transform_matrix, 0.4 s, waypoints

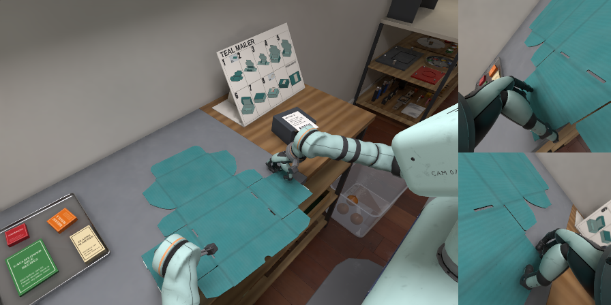R 483 -244 852, -14 0 -99, 99 0 -14, 22, tips 13 16 90, 14 64 91, 5 36 63. L 460 206 870, -13 0 -99, -99 0 13, 60, tips 13 10 103, 13 -89 104, 5 -37 63. Base. Camera 131 331 1575, 52 -51 -68, -70 -72 0
right matrix: -0.004 0.990 -0.141 0.483 1.000 0.004 0.000 -0.244 0.001 -0.141 -0.990 0.852; gripper: 0.022; thumb: 0.013 0.016 0.090; index: 0.014 0.064 0.091; middle: 0.005 0.036 0.063
left matrix: -0.004 -0.992 -0.125 0.460 -1.000 0.004 0.002 0.206 -0.001 0.125 -0.992 0.870; gripper: 0.060; thumb: 0.013 0.010 0.103; index: 0.013 -0.089 0.104; middle: 0.005 -0.037 0.063
base: 0.000 0.000 0.000

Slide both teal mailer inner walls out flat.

right matrix: -0.004 0.990 -0.141 0.483 1.000 0.004 0.000 -0.244 0.000 -0.141 -0.990 0.852; thumb: 0.013 0.015 0.090; index: 0.013 0.064 0.091; middle: 0.005 0.037 0.062
left matrix: -0.004 -0.992 -0.125 0.466 -1.000 0.004 0.002 0.207 -0.001 0.125 -0.992 0.877; gripper: 0.045; thumb: 0.013 -0.001 0.101; index: 0.012 -0.075 0.098; middle: 0.005 -0.036 0.063
